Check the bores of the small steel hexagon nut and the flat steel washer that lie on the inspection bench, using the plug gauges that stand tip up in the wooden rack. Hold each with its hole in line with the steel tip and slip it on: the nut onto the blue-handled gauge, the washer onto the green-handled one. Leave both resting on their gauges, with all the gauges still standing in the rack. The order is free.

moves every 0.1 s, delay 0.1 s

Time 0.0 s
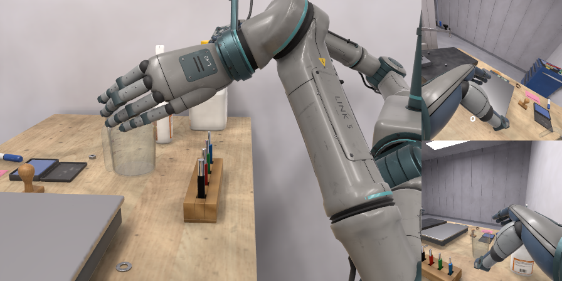C517 R516528526458560432415449507093t515490622i521603619m504605623r487605619l472601598e632551575 L479531401444555562574500567093t515510622i521397619m504395623r487394619l472398598e553574343

hold
L500500500497500500500
L500500501493500499500
L500501501489500498500
L500501501486500498500
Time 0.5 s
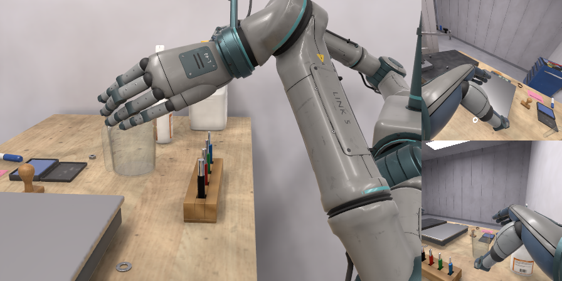C517 R516528526458560432415449507093t515490622i521603619m504605623r487605619l472601598e632551575 L479531401445561556574505567093t515510622i521397619m504395623r487394619l472398598e552572343

L501501502484501497500
L501501502482501496500
L500501502482501496500
L500502502482501496500
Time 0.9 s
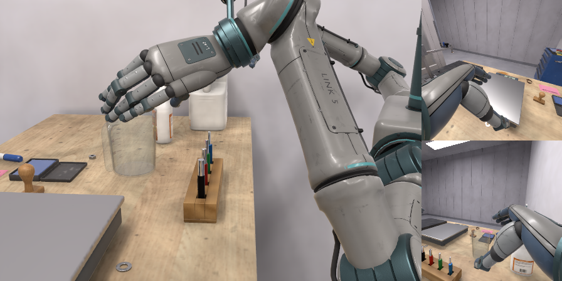C517 R516528526458560432415449507093t515490622i521603619m504605623r487605619l472601598e632551575 L479532401449575542575516564093t515510622i521397619m504395623r487394619l472398598e549568344

L500502502481501496500
L500502502482502496500
L500502503482502496500
L500502502482502495500
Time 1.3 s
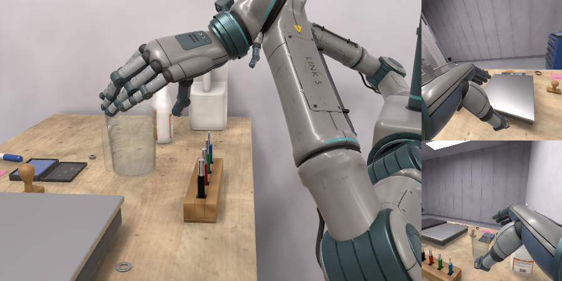C517 R516528526458560432415449507093t515490622i521603619m504605623r487605619l472601598e632551574 L479533401454586521578528556093t515510622i521397619m504395623r487394619l472398598e544562347

L500502502482502495500
L500503502482502495500
L500505502484506496500
L501507501489512498500
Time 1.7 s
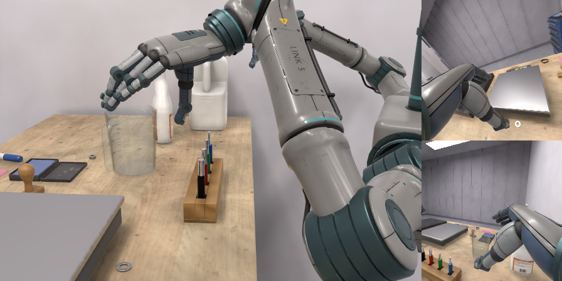C517 R516528526458560432415449507093t515490622i521603619m504605623r487605619l472601598e632551575 L480535401461592498583536544093t515510622i521397619m504395623r487394619l472398598e541557350

L502508499494514496500
L501506498496513491500
L499505499498511486500
L499505500499510484500
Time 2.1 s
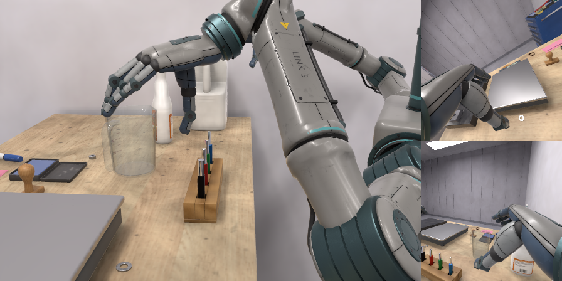C517 R516527526458560432415449507093t515490622i521603619m504605623r487605619l472601598e632551575 L480538400470595496593530523093t515510622i521397619m504395623r487394619l472398598e542559349

L499505500500510484500
L499504499501510484500
L499505499501509485500
L499507500501509485500
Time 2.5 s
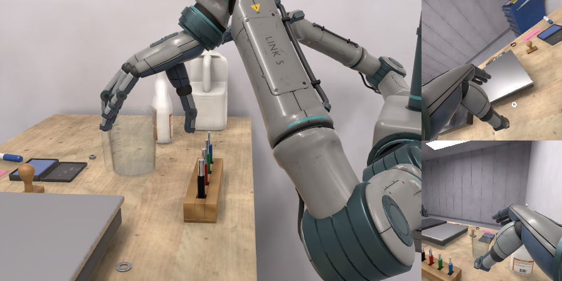C517 R516527526458560432415449507093t515490622i521603619m504605623r487605619l472601598e632551575 L481540400494600499599506509093t515510622i521397619m504395623r487394619l472398598e540556350

L502519499501507489500
L508537497501503495500
L511549495
L511552495
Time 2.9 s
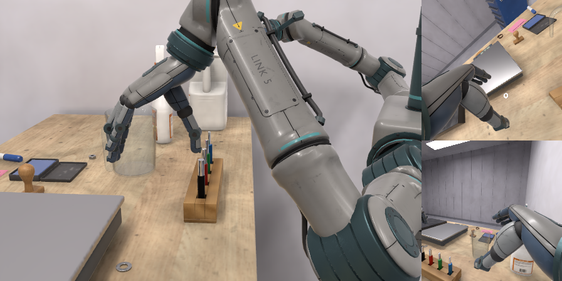C517 R516528526458560432415449507093t515490622i521603619m504605623r487605619l472601598e632551575 L483552400507600500600493501093t515510622i521397619m504395623r487394619l472398598e542560349

L510551496
L507548496
L503542496
L499536497
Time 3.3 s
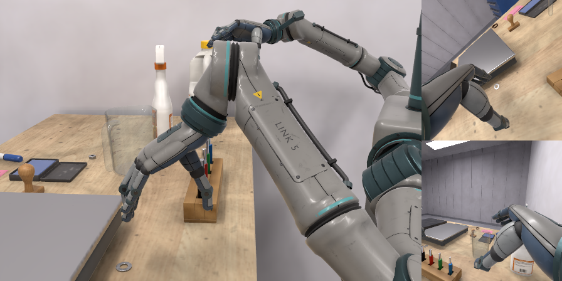C517 R516528526458560432415449507093t515490622i521603619m504605623r487605619l472601598e632551575 L487573398507600500600493501093t515510622i521397619m504395623r487394619l472398598e553574343

L494525497
L490516498
L492508499
L496503500
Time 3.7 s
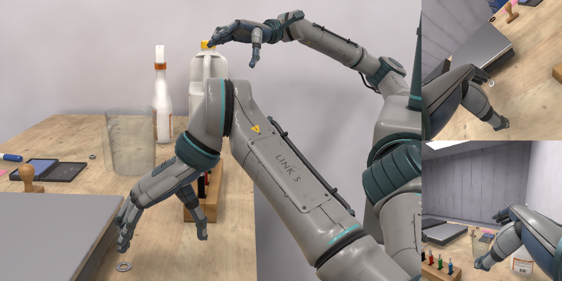C517 R516528526458560432415449507093t515490622i521603619m504605623r487605619l472601598e632551575 L484583397507600501600493501093t515510622i521397619m504395623r487394619l472398598e557579342

hold
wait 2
L500501500
L500503500
L500505500
